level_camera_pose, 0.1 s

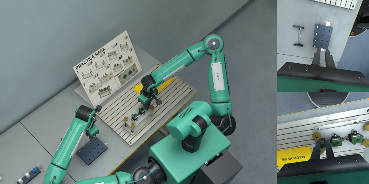R 115 1509 960, 1 100 0, -69 0 -72, 16. L -184 1435 722, 1 100 0, 72 -1 -69, 16. Base. Camera 1616, 4 82 57, 100 -4 0
R529877490501600500431500428016 L454859431501600500572499431016 B500500500

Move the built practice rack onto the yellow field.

R529876490500600500431500428026
